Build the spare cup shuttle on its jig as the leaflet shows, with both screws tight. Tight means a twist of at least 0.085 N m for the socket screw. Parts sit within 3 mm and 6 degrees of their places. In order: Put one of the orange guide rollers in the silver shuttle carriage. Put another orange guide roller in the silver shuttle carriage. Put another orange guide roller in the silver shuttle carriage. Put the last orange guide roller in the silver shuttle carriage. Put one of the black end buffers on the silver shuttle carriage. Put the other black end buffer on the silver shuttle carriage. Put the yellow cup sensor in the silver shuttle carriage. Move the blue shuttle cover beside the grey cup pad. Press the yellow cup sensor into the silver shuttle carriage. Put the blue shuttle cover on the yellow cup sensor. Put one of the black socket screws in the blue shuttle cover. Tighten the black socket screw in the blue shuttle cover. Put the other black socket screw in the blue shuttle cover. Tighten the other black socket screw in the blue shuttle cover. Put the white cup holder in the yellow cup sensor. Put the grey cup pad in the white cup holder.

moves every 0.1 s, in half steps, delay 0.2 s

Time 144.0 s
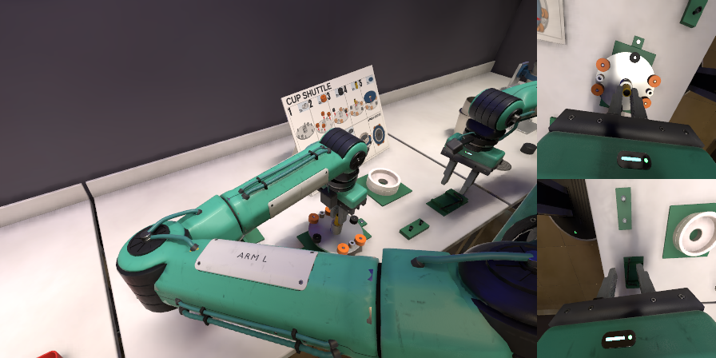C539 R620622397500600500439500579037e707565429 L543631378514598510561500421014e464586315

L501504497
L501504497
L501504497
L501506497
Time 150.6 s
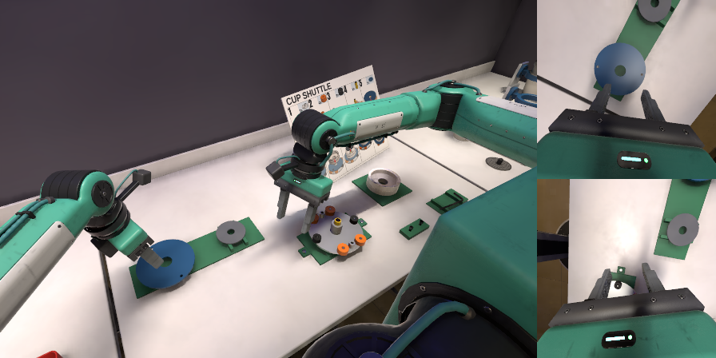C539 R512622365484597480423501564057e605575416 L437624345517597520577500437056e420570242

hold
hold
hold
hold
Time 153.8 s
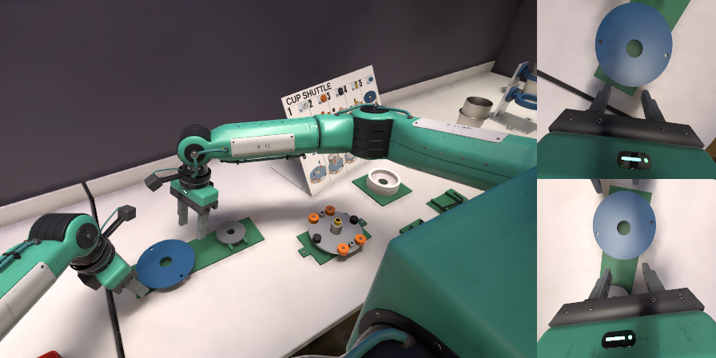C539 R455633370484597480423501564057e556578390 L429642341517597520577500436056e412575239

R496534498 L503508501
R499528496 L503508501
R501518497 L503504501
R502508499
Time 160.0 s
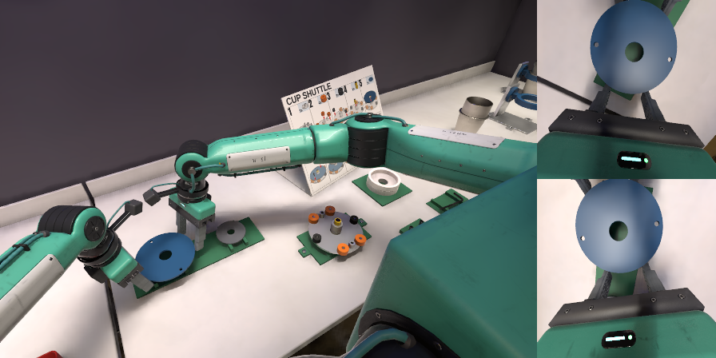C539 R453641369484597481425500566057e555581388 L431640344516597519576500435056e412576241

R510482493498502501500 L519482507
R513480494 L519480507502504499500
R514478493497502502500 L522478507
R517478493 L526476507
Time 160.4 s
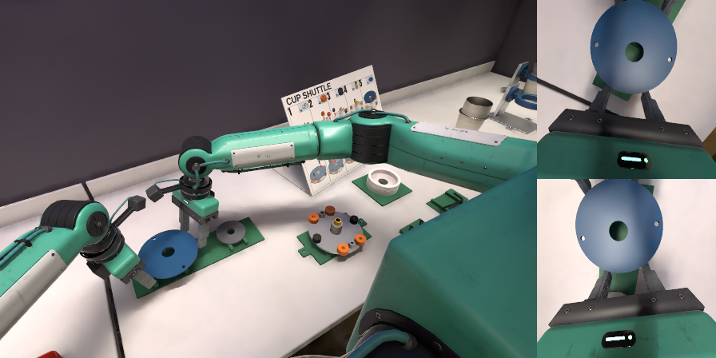C539 R455638369484597481425500566057e557579390 L433638344516597519575500434056e412576242

R520476494498502501500 L527476508502504499500
R521476496 L529478507
R526476495498504501500 L532478508502504499500
R529480497 L537480509502504499500
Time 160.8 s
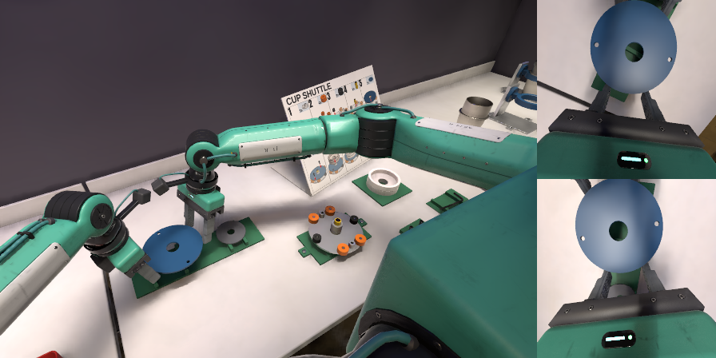C539 R458635369484597481426501567057e560578393 L436634345517597518575500433056e412575243

R536482500499504503500 L540482510502504499500
R540486502 L542488508502504499500
R544490505498504501500 L542492508502506499500
R548494507 L543494510
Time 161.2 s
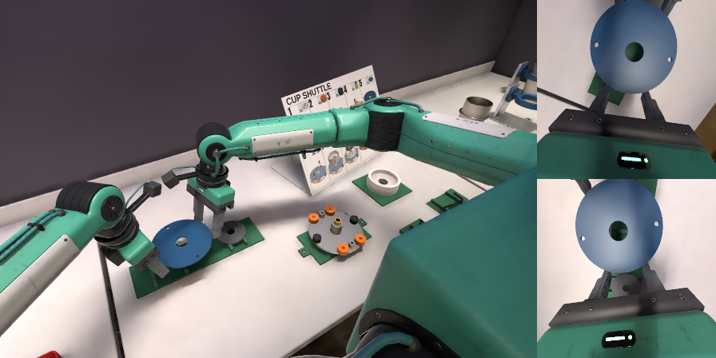C539 R465631370483597482428500569057e566576398 L442630346517597518573500431056e411576246

R552498509498504501500 L544496509502504499500
R552498509498504501500 L543496507500504500500
R550496507500504500500 L546496508500504500500
R547496505500504500500 L548496511500504500500
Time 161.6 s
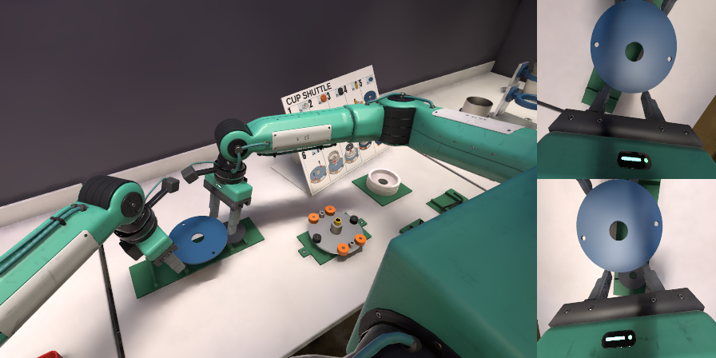C539 R474630372482597482430500571057e576576403 L450630348518597518571500429056e411577250

R545498503500504500500 L550496515500504500500
R543496503499504498500 L549498516502506499500
R544496502498504501500 L549496513502506499500
R547496502498504501500 L550496510
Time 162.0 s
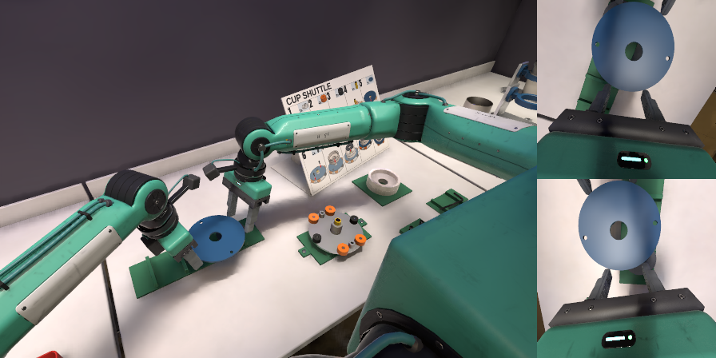C539 R484629374481597483432500573057e585577407 L460629350518597517569500427056e412580256

R548496504498504501500 L548496511501506497500
R550496507498504501500 L545498511
R550496507498504501500 L543498510502506499500
R552496509500504500500 L543496507
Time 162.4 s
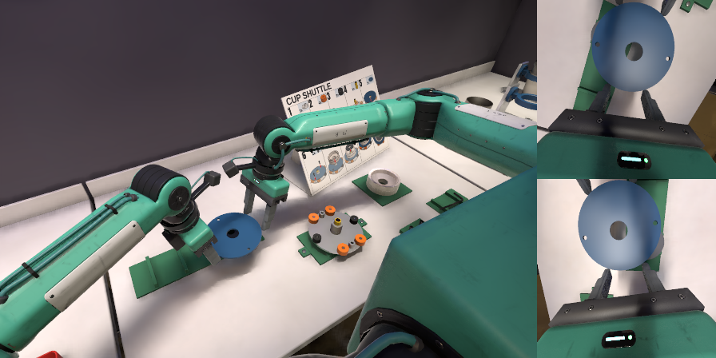C539 R493629375481597483434500575057e594577410 L468629352519597517567500426056e412583263

R550498507500504500500 L543496507500504500500
R548498507500504500500 L545498511500504500500
R545498506500504500500 L548498514500504500500
R544498505500504500500 L550496515500504500500
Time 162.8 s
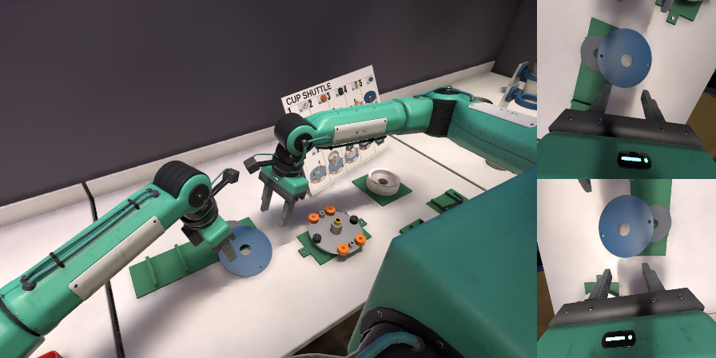C539 R505629377480597484437500577057e605577413 L477629355520597517564500423056e414585270

R543498503500504500500 L550496515500504500500
R543496503 L549498513500504500500
R543496503499504498500 L549498513500504500500
R544498505499504498500 L549498513500504500500
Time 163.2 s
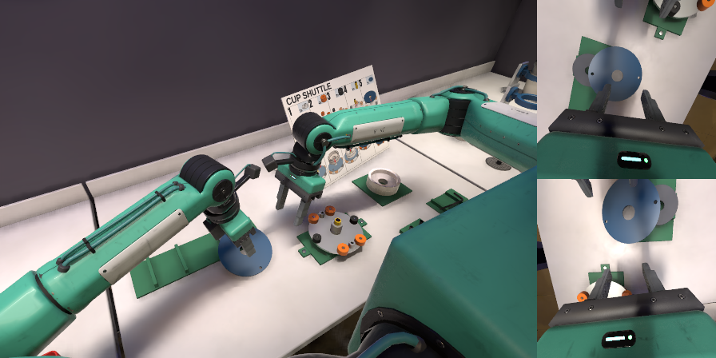C539 R514629379479597484439500579057e614577414 L488629358521597516562500421056e416588280

R544498505500504500500 L549498513500504500500
R544498505500504500500 L549496513500504500500
R543498503500504500500 L548496514500504500500
R543498503500504500500 L547498512500504500500
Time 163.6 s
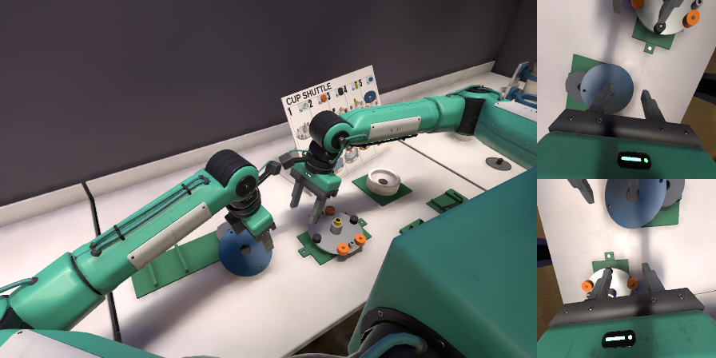C539 R522628380479597485441500581057e623576414 L498629361521597515559500419056e420591289

R543498503500504500500 L547498512500504500500
R543498503500504500500 L549496513500504500500
R543498503500504500500 L549496513500504500500
R541496504500504500500 L548498511500504500500
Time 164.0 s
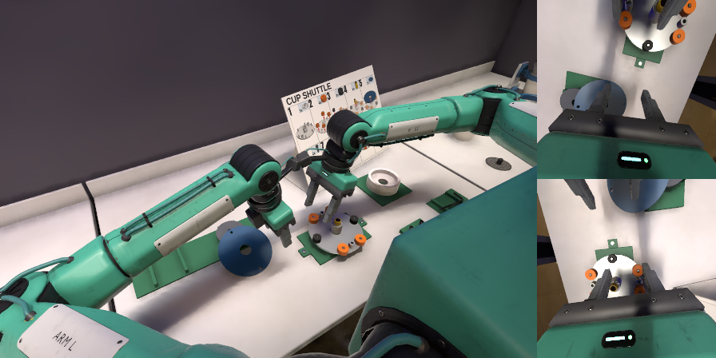C539 R531628381479597485444500583057e633576413 L508628364521597514557499418056e425593299

R540496502 L547498512502504499500
R537498502500504500500 L544498512502504499500
R534498501 L541498511500504500500
R534498501499504498500 L540498510
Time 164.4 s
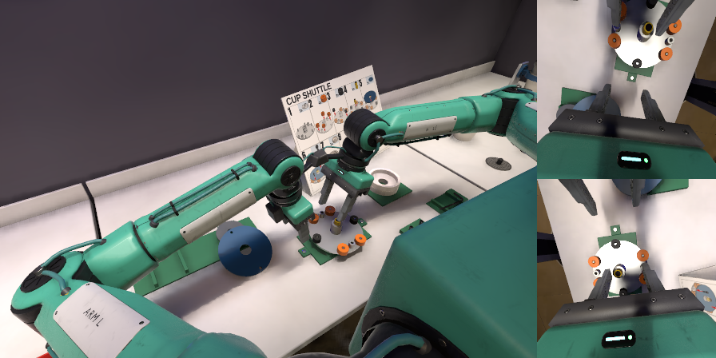C539 R540628382478597486446500584057e642576411 L518628367522597514554499416056e431595308

R532498501 L537498509500504500500
R527500501502502499500 L534500508
R524502501502502499500 L533502507
R522506500500502500500 L530506506503502501500
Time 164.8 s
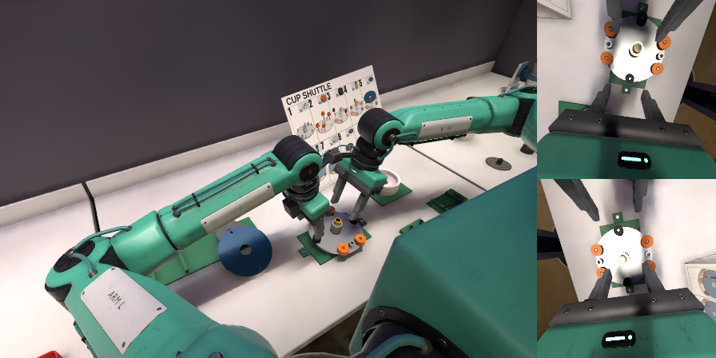C539 R547628383478597486448501586057e650575409 L526628370522597513552499415056e437595316

R519510500 L525510505
R513514498 L519512504
R506516498 L514514503
R501516497 L511516502
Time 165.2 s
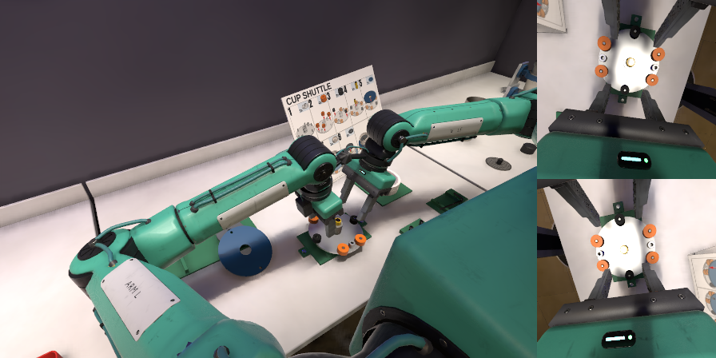C539 R552629383478597487449500586057e656575407 L532629372522597513551500414056e442597320

R498514497 L508516502
R497512495 L506514501
R497510495 L503510501500500500500
R495508496 L504506499
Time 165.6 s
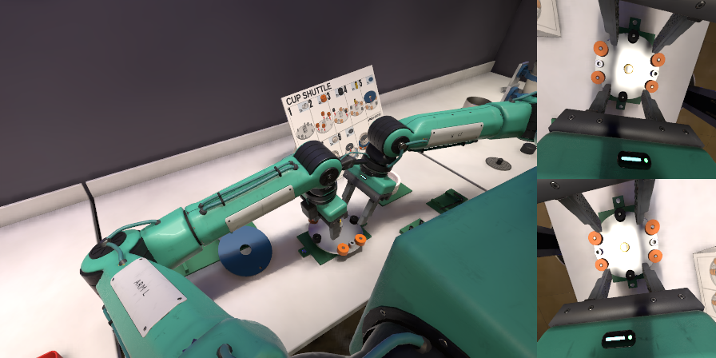C539 R553633383478597487449500586057e656577407 L535633373522597513551500414056e444599321

R496506498 L506506501
R495504496 L506504501
R497502495 L504502499
R496500493 L504500499
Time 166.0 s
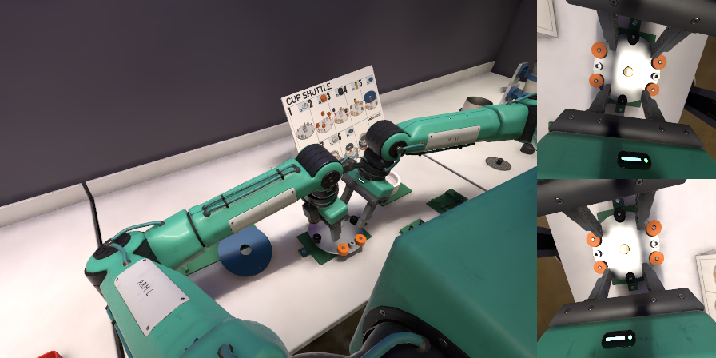C539 R552635383478597487449500586057e656578407 L537635374522597513551500414056e445600322

R496500493 L503500501
L503498501
R498498497
hold
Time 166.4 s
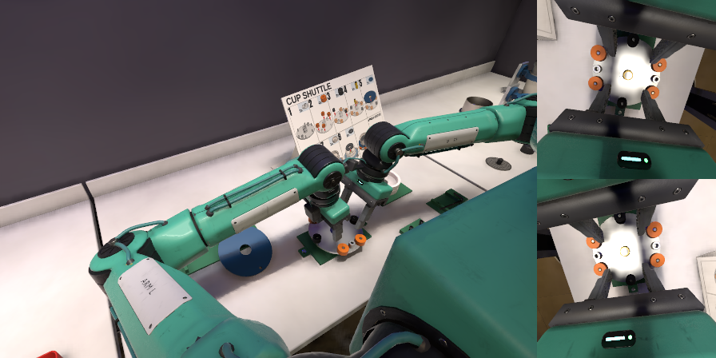C539 R551636382478597487449500586057e655578407 L538636374522597513551500414056e446600322

R499498498
hold
R501498497 L497496495
R501496497 L496490493
R502494499 L490478492
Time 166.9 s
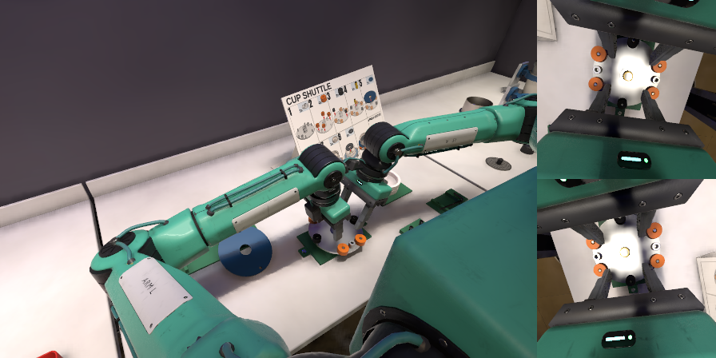C539 R551636382478597487449500586057e654579407 L538636374522597513551500414056e446600322

R503490501 L483462489
R504488499 L470452484
R507484500 L451450477498500501500
R507480500 L430460477496500505500
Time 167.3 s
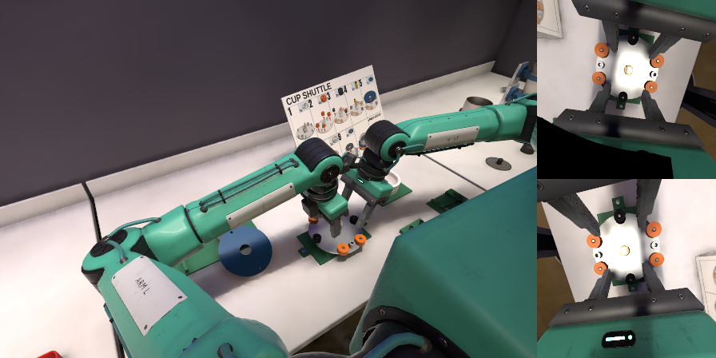C539 R552635382478597487449500586057e655578407 L536631373522597513551500414056e444598322

R507478503 L414478475494500509500
R507478503 L406492474493500512500
R508480502 L403498473492500513500
R508480502 L404498475492500513500
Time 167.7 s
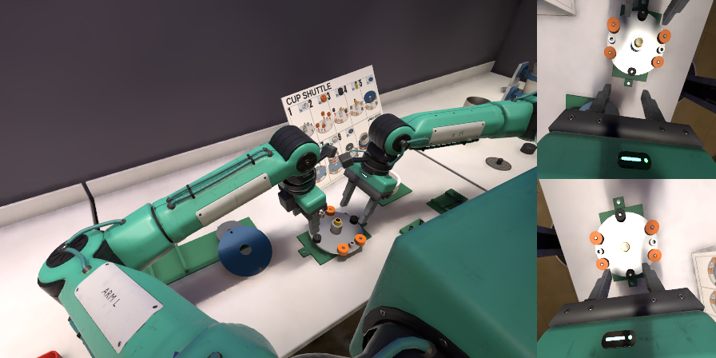C539 R553631383478597487449500586057e657576407 L519624368518598510551500414056e435592315

R508480502 L404500475492500513500
R508480502 L406500474493500514500
R507480503 L410500476494500513500
R506482501 L419500479495498511500
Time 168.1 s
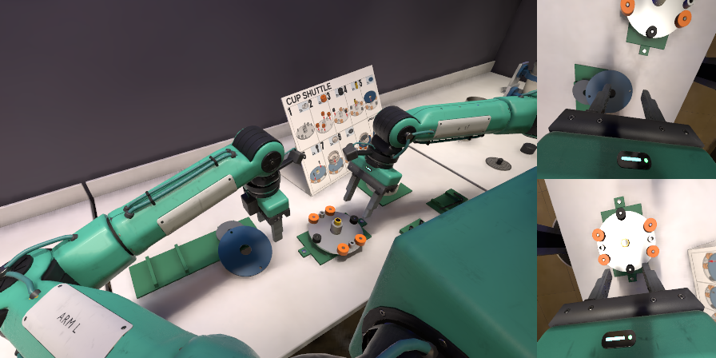C539 R555627384478597487449500586057e659574406 L499624363509599505551499414056e425588303

R506486498 L434500484494498509500
R506490498 L452500489496500508500
L470500491
R502496499 L484498494499500503500
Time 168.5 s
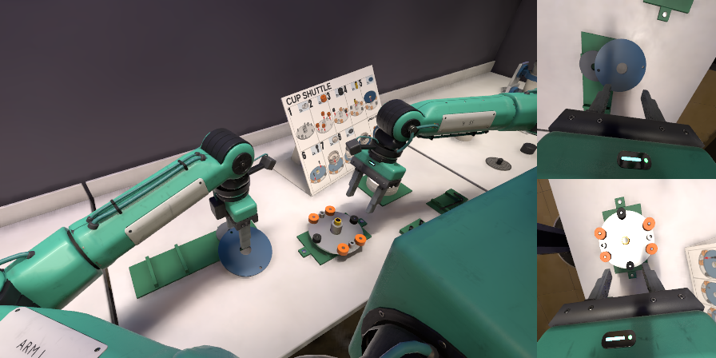C539 R556624384478597487449500586057e660573406 L483624359502600501552500414056e419584293

hold
hold
hold
hold
hold
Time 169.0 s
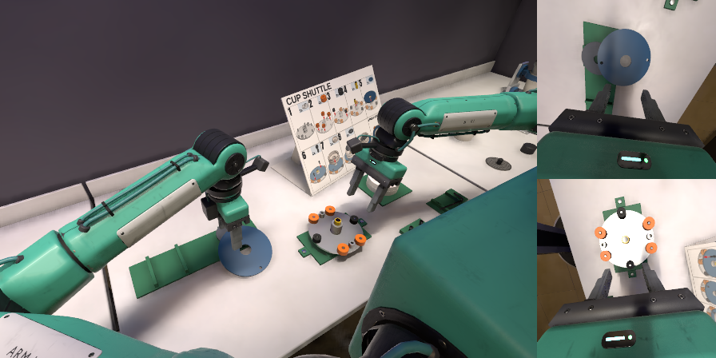C539 R557623385478597487449500586057e661572406 L480624359500600500551500414056e418583290

R499498498 L501500497
R498500497
hold
R501498497
hold
R501498497500500500494
R497500495502500499500
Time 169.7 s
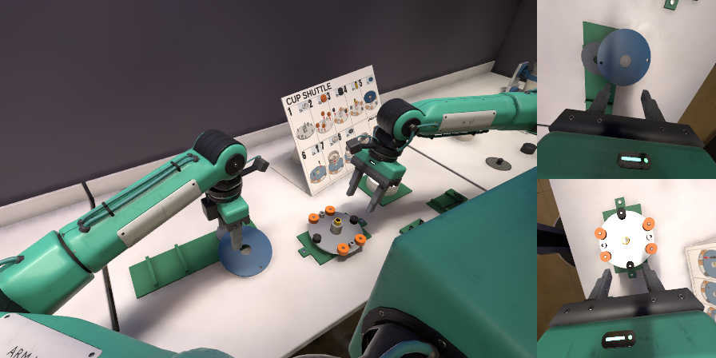C539 R556623385478597487449500586057e660572406 L480624359500600500551500414056e418583290

R491500494502500496494
R482500491504500492500
R476502489507498488494
R470504487508498487500
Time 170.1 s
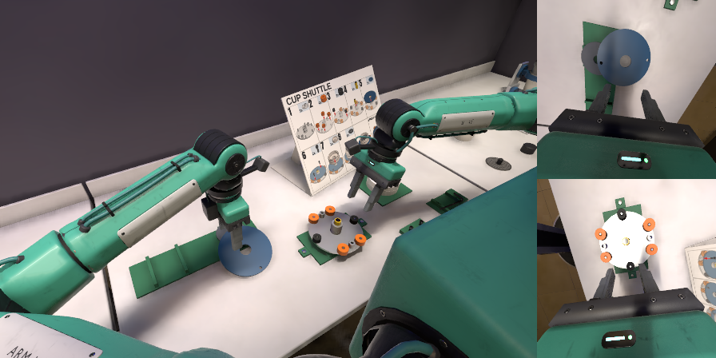C539 R556623384479597487449500586045e658572407 L480624359500600500551500414056e418583290

R467506483508498487494
R469508482510496486500
R472512483510496486494e427494517
R478518486508498487500
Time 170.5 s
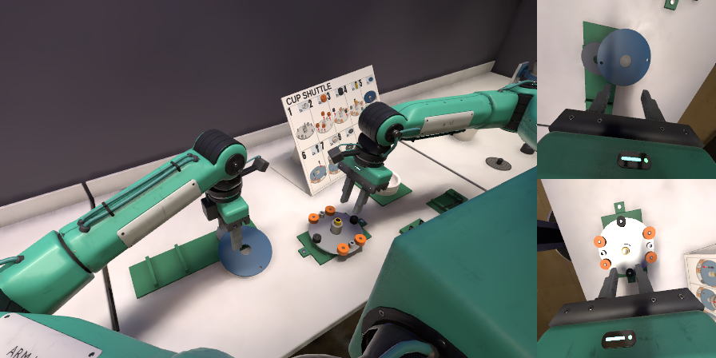C539 R549624382488599492448500586033e645573411 L480624359500600500551500414056e418583290

R486524490507498488494
R494520494506498491500
R498512497504500495494 L502498499
R501504497
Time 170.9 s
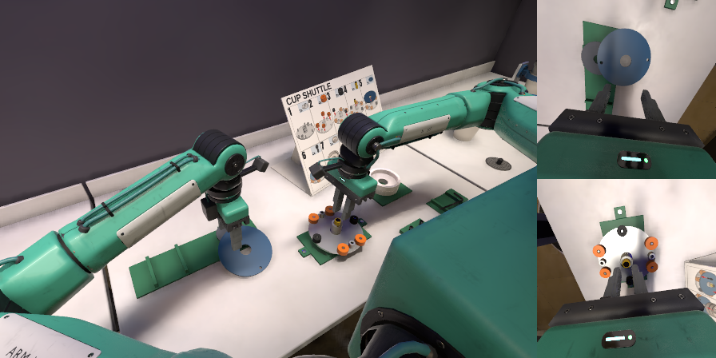C539 R545628379497600498447500584021e632572414 L480624358500600500551500414056e418583290

R501502497500500500495
hold
R502498499500500500497
R502498499
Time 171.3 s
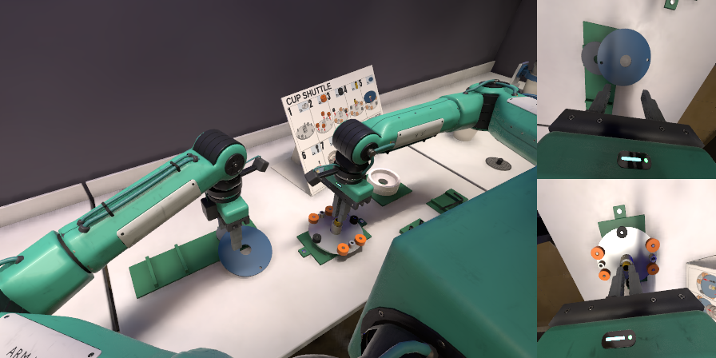C539 R544630379500600500446500584009e630573414 L480624359500600500551500414056e418583290

R502498499500500500497
R501500497
R501502497
R502504499
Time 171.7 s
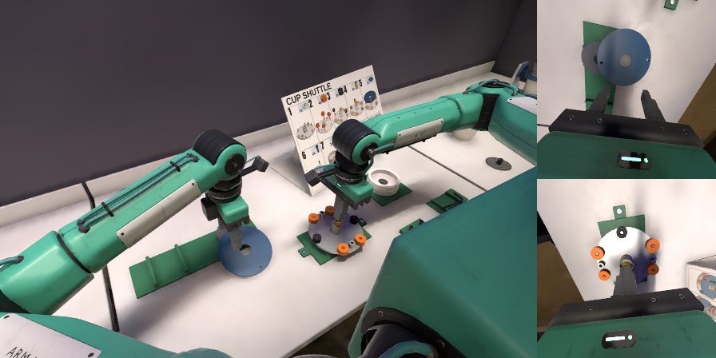C539 R544630379500600500446500584000e630573414 L480624359500600500551500414056e418583290

R502504499
R502504499
R501504497
R501504497
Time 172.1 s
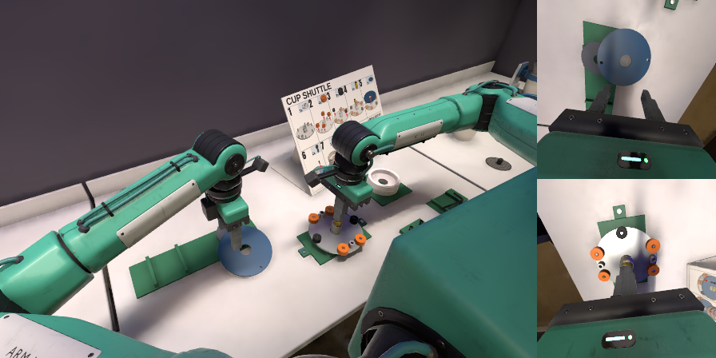C539 R544631379500600500446500584000e630574414 L480624359500600500551500414056e418583290

R501504497
R501504497
R502504499
R502504499
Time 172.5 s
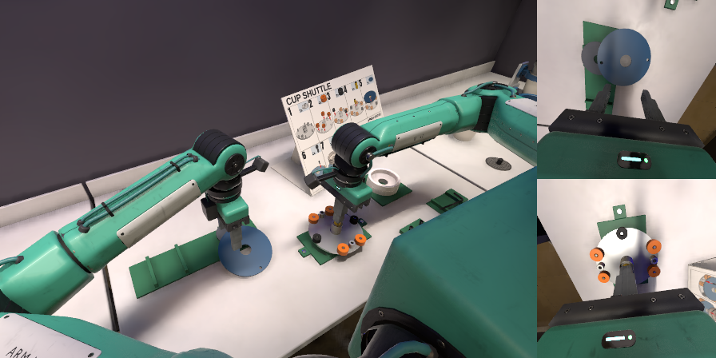C539 R544632379500600500446501584000e629574414 L480624359500600500551500414056e418583290

R502506499
R500508500
R500510500
hold
R500512500
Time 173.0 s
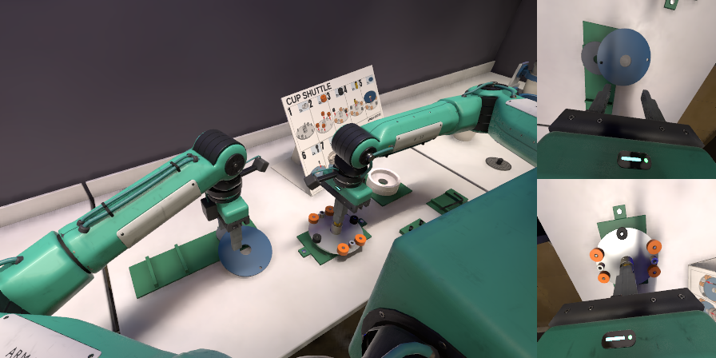C539 R544633378500600500446500584000e629574414 L480624358500600500551500414056e418583290

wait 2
R500506500
R500500500
R499490498
R499482498
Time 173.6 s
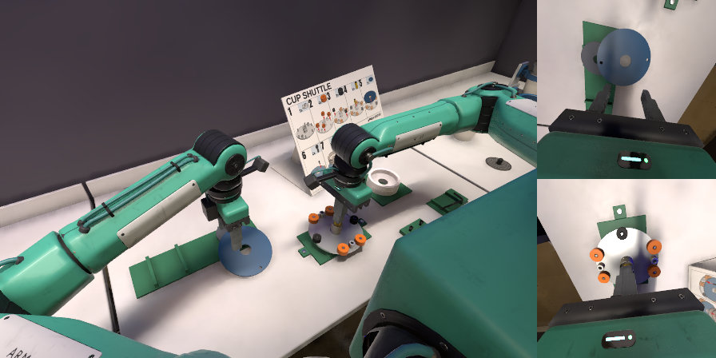C539 R544633378501600500446501584000e629575414 L480624358500600500551500414056e418583290

R501484497
R502492496
hold
R502498499
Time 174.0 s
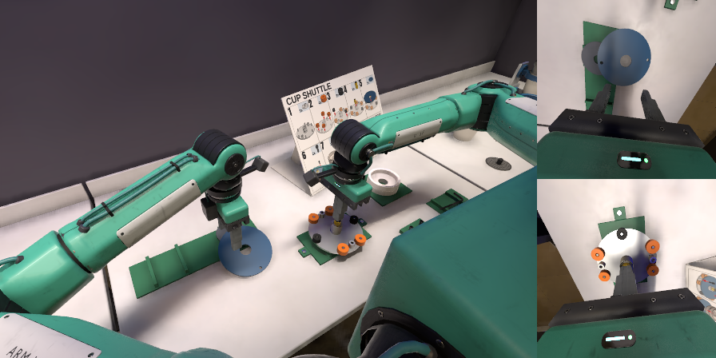C539 R543630379500600500446501584000e629573414 L480624359500600500551500414056e418583290

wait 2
R498496497501498502540 L501500497500500500494
R492492496502498503540 L498500494503498501500
R482484495502496503538 L496502491506496501494
R473480496502496506500 L495504489508494502494
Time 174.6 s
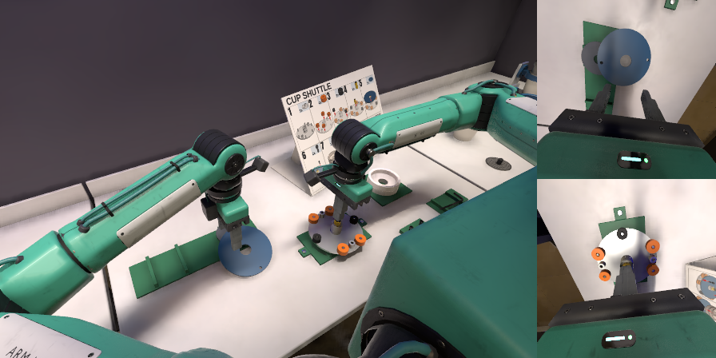C539 R543630378500600500446500584006e629573414 L480624358500600500551500414052e418583290

R459478496504494509500 L492506484511492502500
R447480497506492513500 L490508481514492503500
R437488496505490516500 L488508479516490502500
R430496496505490516500 L487510477518488502500
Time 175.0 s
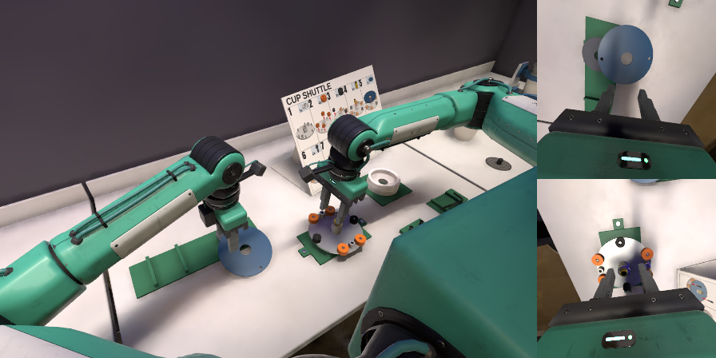C539 R537626378495600502443496582044e625572414 L478625356499600506555506417044e417583286

R427500498505490516500 L487512477518488502500
R425504499507490517500 L487516477518490502500e490496449
R428510500507490517500 L488522482516490502500e493500454
R432518499505490516500 L489528488511492502500
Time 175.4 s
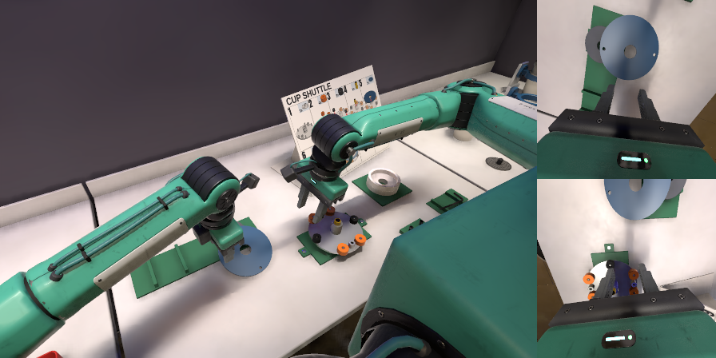C539 R522625377485599505438487578044e615573414 L475628352496598518561517423044e414584275

R442532500505494511500 L495534496
R455546501 L498538504
R469552504 L501538512
R481552503 L502534511
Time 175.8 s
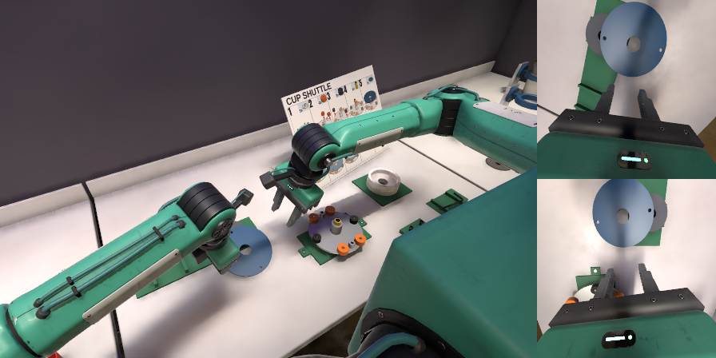C539 R508629377474596508435477573044e606577413 L473634349494596526565524428044e413585267

R489544502 L503526508
R493534500 L503518505
R494522499 L502512503
R497512499 L501506502
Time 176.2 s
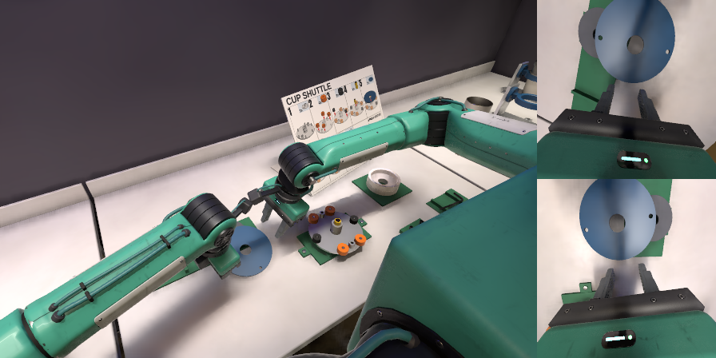C539 R502639378474596508435477573044e602583411 L472641352494596526565523428044e415589268

R502504499 L501502502
hold
hold
hold
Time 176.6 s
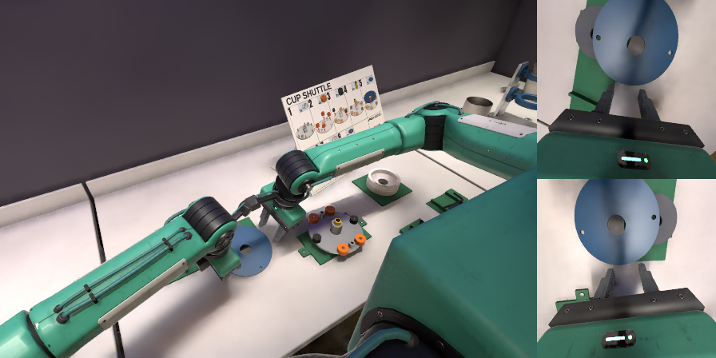C539 R501644378474596508435477573044e601585410 L472644352494596526565523428044e415590268

hold
R503500501
R504498502
hold
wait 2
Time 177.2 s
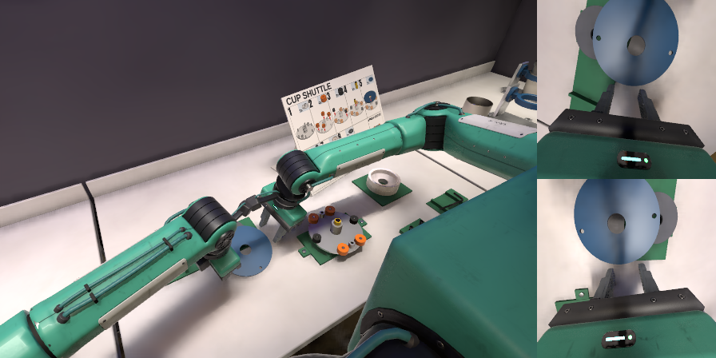C539 R501644379474596508435477573044e601585410 L472644353494596526565523428044e415590268

R502502496499498503500 L504500499501500502500
R502506496501498504500 L504502499502500503500
R502508496 L504504499
R501506497 L503506501
R499504498 L503508501
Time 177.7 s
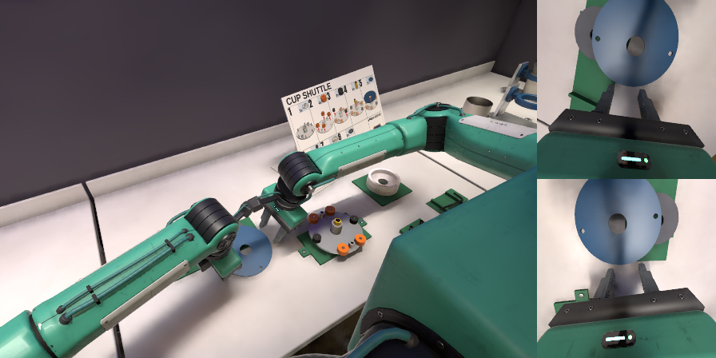C539 R501645378472596508435475572044e602585410 L472644353492596527565525428044e415590269

R499504498 L503506501
R498504497 L503504501
R498502497 L502502503
R499500498 L504500502
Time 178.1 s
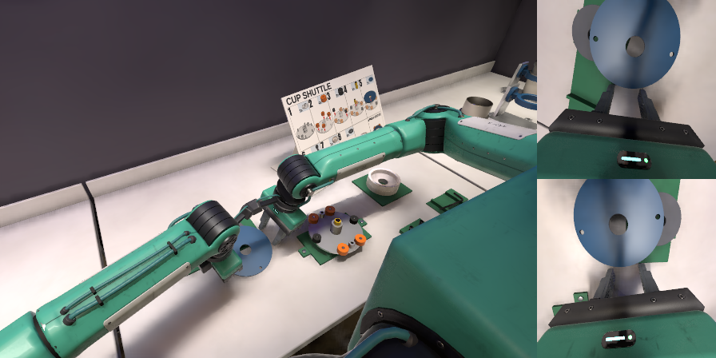C539 R501646378472596508435475572044e602586410 L473646353492596527565525428044e415591269

R499500498 L504498502
R499500498 L504498502
hold
hold
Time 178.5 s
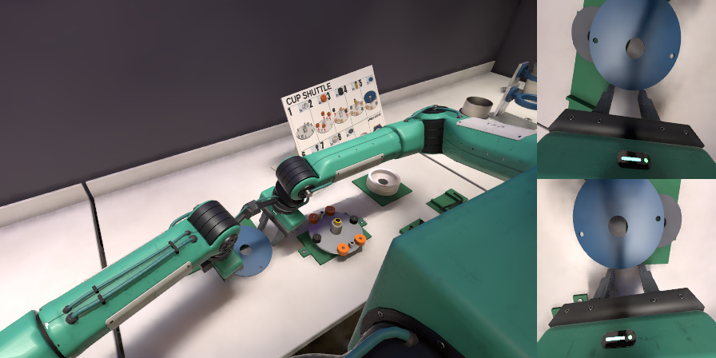C539 R500647378472596508435475572044e601587409 L473646354492596527565525428044e416592269

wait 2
R498500497 L506498501
R494498492 L509498503
R492498491 L512498507
R489498488 L513498508
